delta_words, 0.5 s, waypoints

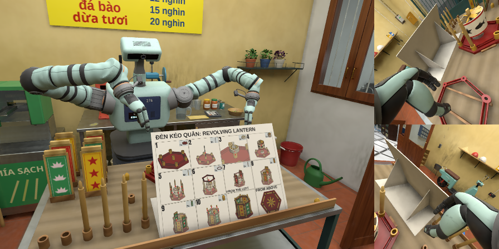R -131 247 679, 24 96 13, 54 -2 -84, 17, tips 13 19 104, 13 61 105, 5 36 62. L 286 324 957, 0 100 0, 21 0 98, 40, tips 13 -13 104, 18 -66 105, 4 -66 105. Base. Camera 510, 1 33 94, 100 -3 0

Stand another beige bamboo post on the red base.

R left 83 down 3 near 53 tipaway 1 cw 6 tipleft 1 open 1t500500500i500500500m500500499 L right 0 tipaway 0 open 1t500500500i500500500m500499500 B500500500
